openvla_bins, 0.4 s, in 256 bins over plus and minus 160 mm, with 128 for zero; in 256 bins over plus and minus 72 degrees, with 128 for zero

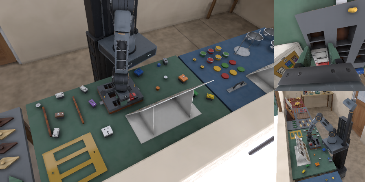R -89 50 1058, -6 62 78, -48 -70 53, 51. Base. Camera 919, 6 -62 -78

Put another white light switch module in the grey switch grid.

129 121 119 128 128 128 173 128 128 128
